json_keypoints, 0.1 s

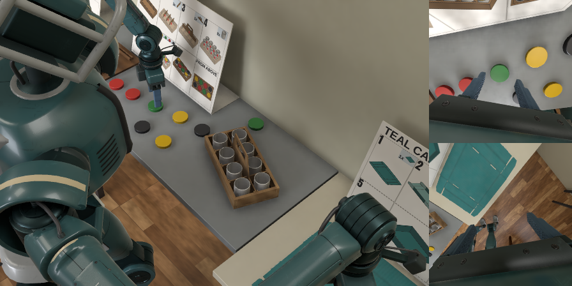R 500 -344 343, 0 0 -100, 0 -100 0, 110. L 189 494 49, 0 0 -100, 24 -97 0, 64. Base. Camera 269 -727 1124, 6 68 -73, 100 -8 1
{"right": {"points": [500.1, -344.0, 463.3, 500.2, -279.0, 343.3, 500.0, -409.0, 343.2]}, "left": {"points": [189.3, 494.7, 169.1, 199.6, 453.5, 49.3, 179.1, 534.8, 48.9]}, "base": [0.0, 0.0, 0.000]}

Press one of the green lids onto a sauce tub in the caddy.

{"right": {"points": [500.1, -344.2, 463.1, 500.2, -279.2, 343.1, 500.0, -409.2, 343.1]}, "left": {"points": [188.0, 495.1, 165.5, 198.1, 454.2, 45.5, 177.6, 535.5, 45.4]}}
